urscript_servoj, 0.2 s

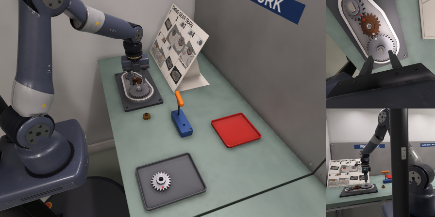R joints -32 34 87 0 59 -50, 444 241 88, 0 -1 -100, 99 -14 0, 46. Torso joints 491. Base. Camera 309 -532 664, 22 68 -69, 95 -33 -2
servoj([-0.5620, 0.6018, 1.5194, -0.0062, 1.0212, -0.8649])
rq_move(149)
set_torso([0.491])
set_base([0.000, 0.000, 0.0000])

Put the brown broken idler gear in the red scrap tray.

servoj([-0.6276, 0.6514, 1.4308, 0.0029, 1.0588, -0.7952])
set_base([0.000, 0.000, 0.0005])
